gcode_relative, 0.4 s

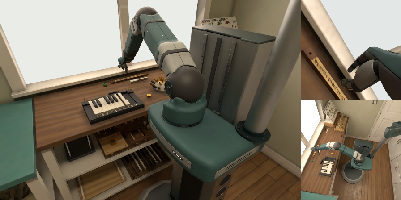R -51 -753 84, -25 -25 -94, 13 -97 22, 12, tips 15 28 124, 15 66 125, 6 44 74. Base. Camera 386 351 574, -43 -73 -54, -86 51 0

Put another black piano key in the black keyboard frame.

G91 G1 X0.0 Y0.0 Z0.0 A0.0 B0.0 C0.0 S12.2
M100 (base) -117.4 0.0 0.0
